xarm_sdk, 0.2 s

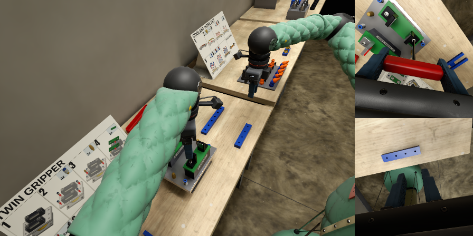R 523 -271 219, -1 1 -100, -1 -100 -1, 28. L 600 94 257, 0 0 -100, -53 85 0, 83. Base. Camera 376 408 738, 45 -56 -70, -83 -54 -11
right.set_servo_cartesian([523.5, -270.7, 218.8, -179.5, 0.6, -0.8])
right.set_gripper_position(215)
left.set_servo_cartesian([600.4, 94.0, 256.9, 180.0, 0.0, -148.0])
left.set_gripper_position(642)
base.move(0.0, 0.0, 0.0)

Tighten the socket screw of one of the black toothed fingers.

right.set_servo_cartesian([523.5, -270.6, 218.8, -179.5, 0.5, -0.8])
left.set_servo_cartesian([601.3, 94.3, 255.7, 180.4, 0.1, -149.1])
left.set_gripper_position(465)
